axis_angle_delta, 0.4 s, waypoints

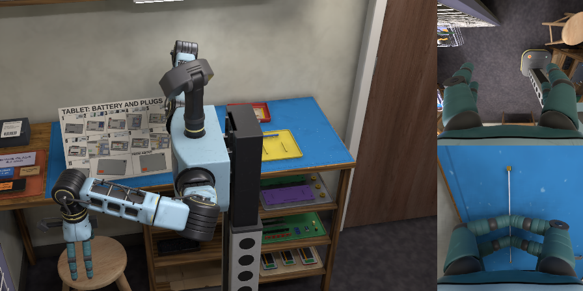R 38 -702 847, 0 0 -100, -5 100 0, 0, tips 19 -5 108, 19 4 108, -19 4 108, -19 -5 108. L 387 409 1190, 0 0 -100, 0 -100 0, 112, tips 19 66 131, 19 -66 131, -19 -66 131, -19 66 131. Base. Camera 207 1409 2227, -13 -80 -59, -99 16 1

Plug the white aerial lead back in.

right position: 0.0 -0.1 0.4; rotation: -0.09 -0.31 -0.94 0.1; thumb: 0.0 0.2 -0.1; index: 0.0 -0.4 -0.2; middle: 0.0 -0.4 -0.2; ring: 0.0 0.3 -0.2
left position: 0.0 0.0 0.0
base: 0.0 0.0 0.0
